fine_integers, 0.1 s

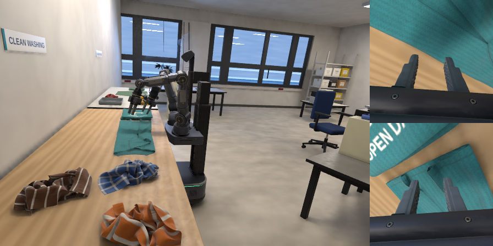R 369 75 897, 40 -1 -92, -80 49 -35, 36. L 480 303 941, 29 18 -94, -53 85 0, 38. Base. Camera 423 1840 1318, -22 -94 -28, -98 21 7
36893,7475,89667,-13956,24036,-3012,3572,47969,30271,94123,-7757,26975,1416,3821,0,0,0

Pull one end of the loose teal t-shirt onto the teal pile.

36225,7729,89508,-12211,24992,-2492,3572,49658,27137,93730,-6569,27269,1204,3821,-1,-20,0
